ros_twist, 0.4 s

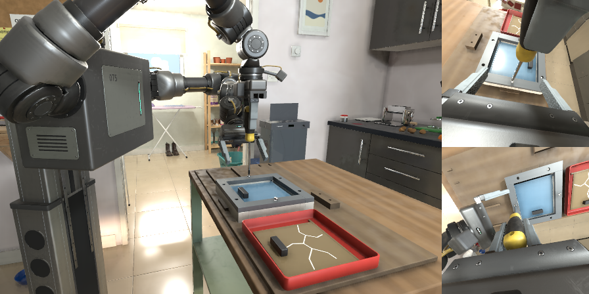R 466 58 1111, 0 0 -100, 39 -92 0, 32. L 460 73 1006, 32 -72 -62, -91 -40 0, 110. Base. Camera 474 -670 1216, -12 97 -23, 99 12 0

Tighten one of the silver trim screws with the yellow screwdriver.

right_twist: {linear: {x: 0.004, y: -0.004, z: 0.000}, angular: {x: 0.01, y: -0.01, z: 2.19}}
right_gripper: {position: 0.000}
left_twist: {linear: {x: 0.000, y: 0.000, z: 0.000}, angular: {x: 0.00, y: 0.00, z: 0.00}}
left_gripper: {position: 0.110}
cmd_vel: {linear: {x: 0.000, y: 0.000}, angular: {z: 0.000}}
